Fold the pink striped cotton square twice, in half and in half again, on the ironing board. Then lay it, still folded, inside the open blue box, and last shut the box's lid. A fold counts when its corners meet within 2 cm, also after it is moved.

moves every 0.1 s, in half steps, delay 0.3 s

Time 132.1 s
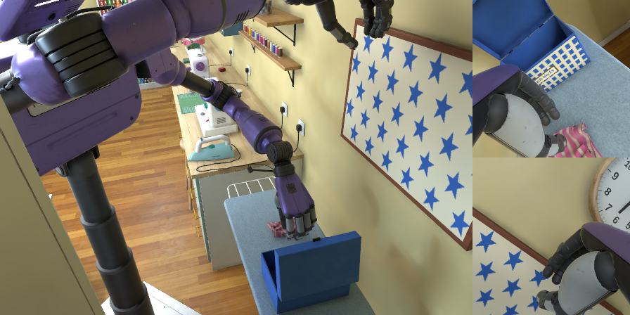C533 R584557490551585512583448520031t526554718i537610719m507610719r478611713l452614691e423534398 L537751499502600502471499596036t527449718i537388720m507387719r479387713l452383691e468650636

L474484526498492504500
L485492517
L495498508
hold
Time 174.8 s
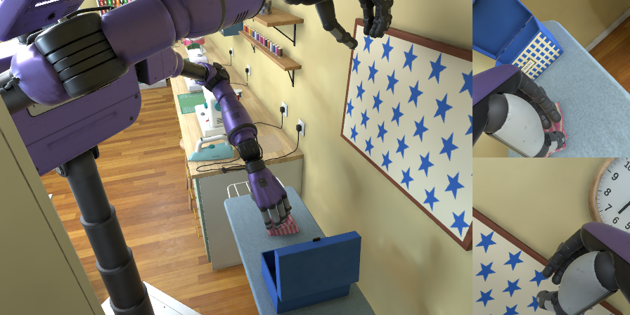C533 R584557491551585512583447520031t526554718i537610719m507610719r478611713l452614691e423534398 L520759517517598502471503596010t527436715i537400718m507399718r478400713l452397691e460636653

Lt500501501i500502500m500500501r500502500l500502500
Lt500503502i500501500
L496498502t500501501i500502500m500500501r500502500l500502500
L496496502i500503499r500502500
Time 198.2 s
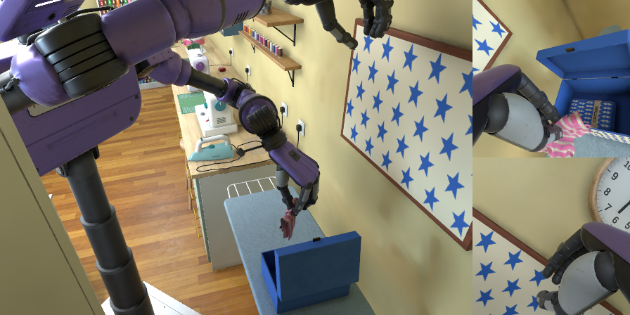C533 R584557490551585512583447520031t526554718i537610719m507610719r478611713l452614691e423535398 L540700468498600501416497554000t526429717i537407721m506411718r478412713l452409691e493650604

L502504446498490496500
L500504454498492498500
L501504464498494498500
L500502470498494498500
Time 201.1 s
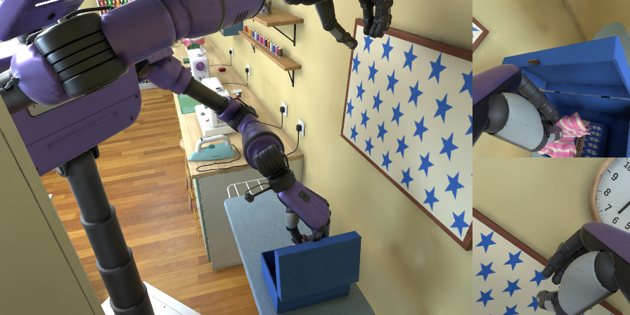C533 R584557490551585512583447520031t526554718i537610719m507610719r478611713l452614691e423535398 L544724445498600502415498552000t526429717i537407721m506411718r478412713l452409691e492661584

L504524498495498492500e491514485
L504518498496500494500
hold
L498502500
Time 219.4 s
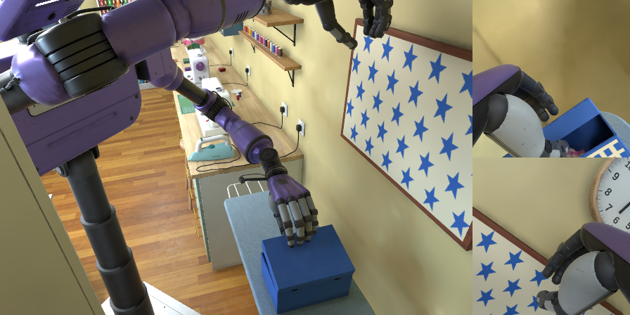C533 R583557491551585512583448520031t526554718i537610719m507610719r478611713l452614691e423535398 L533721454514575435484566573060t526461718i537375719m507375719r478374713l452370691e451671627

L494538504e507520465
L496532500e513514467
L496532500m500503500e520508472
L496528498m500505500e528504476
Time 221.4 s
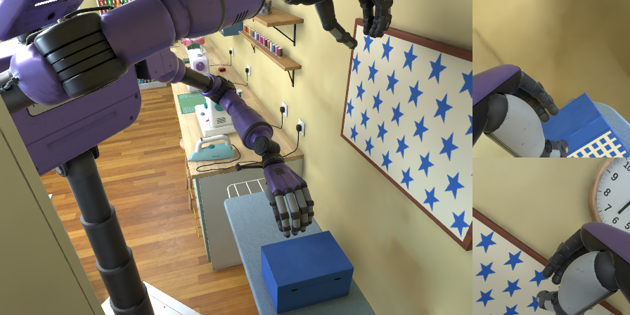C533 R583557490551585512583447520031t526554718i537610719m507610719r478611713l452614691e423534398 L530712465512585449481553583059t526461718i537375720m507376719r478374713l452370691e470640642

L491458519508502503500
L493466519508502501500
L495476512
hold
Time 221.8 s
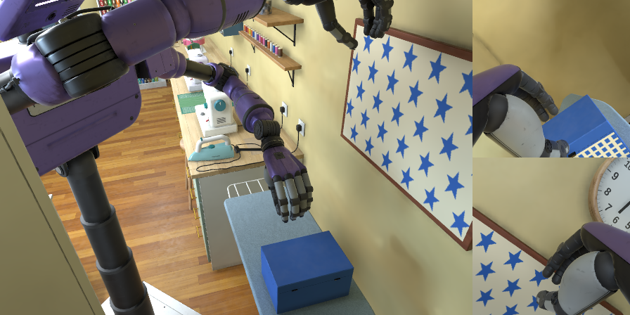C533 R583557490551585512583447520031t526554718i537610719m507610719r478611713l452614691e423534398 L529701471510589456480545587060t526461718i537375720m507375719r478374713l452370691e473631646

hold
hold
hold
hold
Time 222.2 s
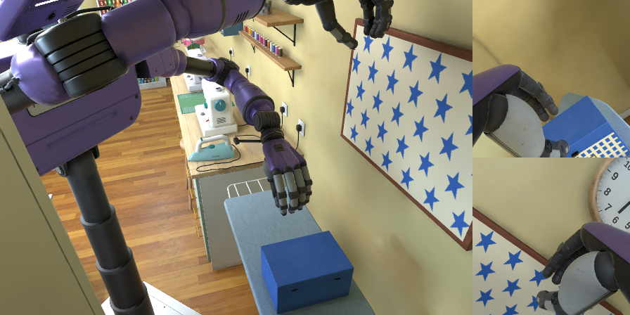C533 R584557490551585512583447520031t526554718i537610719m507610719r478611713l452614691e423534398 L528698474510591459481542589060t526461718i537375720m507375719r478374713l452370691e473628647

L498498502500498500500
hold
hold
L496498502500500500500
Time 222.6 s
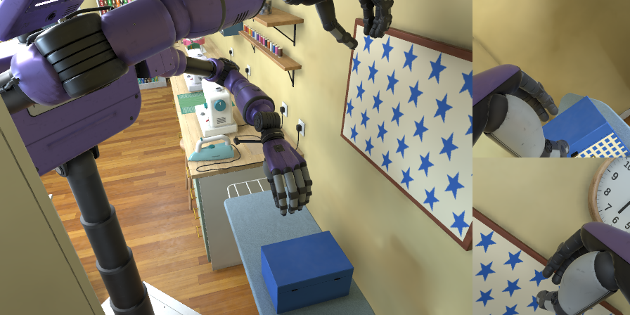C533 R584557490551585512583447520031t526554718i537610719m507610719r478611713l452614691e423534398 L529698473509591459480542588060t526461718i537375720m507375719r478374713l452370691e473628647

hold
hold
hold
L498500502
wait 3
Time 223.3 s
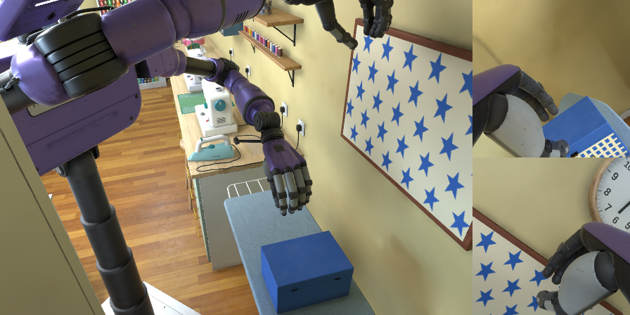C533 R584557490551585512583447520031t526554718i537610719m507610719r478611713l452614691e423534398 L529698473509591459480542588060t526461718i537375720m507375719r478374713l452370691e473628647

hold
hold
hold
hold
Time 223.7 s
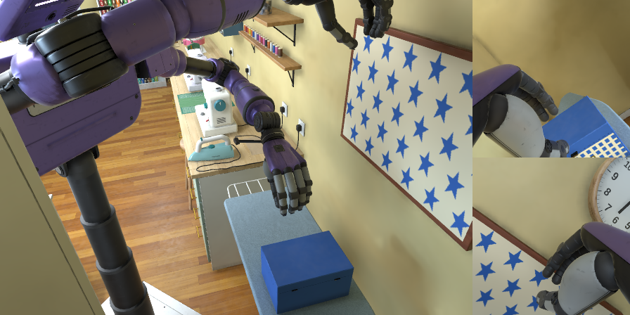C533 R584557490551585512583447520031t526554718i537610719m507610719r478611713l452614691e423534398 L529698473509591459480542588060t526461718i537375720m507375719r478374713l452370691e473628647

done
